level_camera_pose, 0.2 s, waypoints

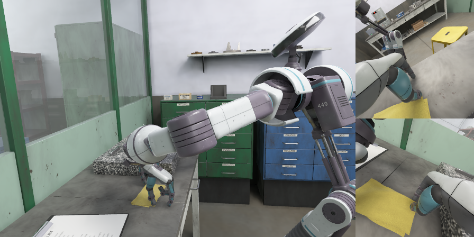R -166 533 1163, -5 98 -18, -98 -1 19, 0, tips 21 44 153, 24 73 155, 9 54 86. L -90 540 969, -2 100 -8, -98 -1 19, 27, tips 22 -25 154, 22 -90 154, 9 -55 93. Camera 1401, -1 19 98, 100 4 0
R459633541495598482402499519000t500500500i500500500m500500500 L478635492498600492402499519027t500500500i500500500m500500500

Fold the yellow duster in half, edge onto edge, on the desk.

R457632541496598482402499519022t500485500i498514500m500500503 L477636492499600491402501519030t501504501
